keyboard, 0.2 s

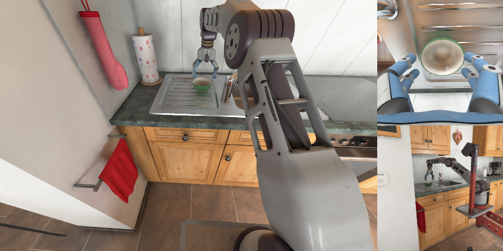R 91 302 739, 0 99 13, -100 0 5, 94, tips 18 -55 146, 18 55 147, -18 55 147, -18 -55 147. Base. Camera 1260, 0 69 72, 100 0 0

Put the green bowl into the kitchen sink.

> d1 f2 w14
